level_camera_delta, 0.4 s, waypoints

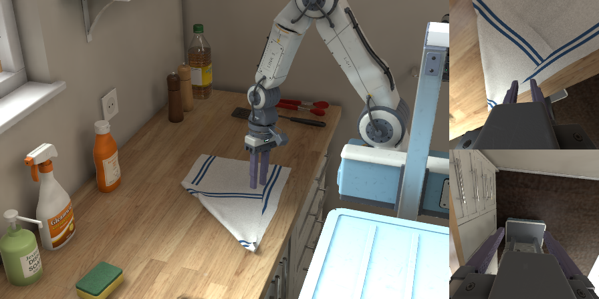R 594 741 1498, 0 100 0, 94 0 -34, 80. L 74 862 1326, -5 99 -11, 75 11 65, 24. Camera 1850, -1 50 87, 100 2 0

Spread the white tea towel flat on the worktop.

R500500500 L510531593511545492501
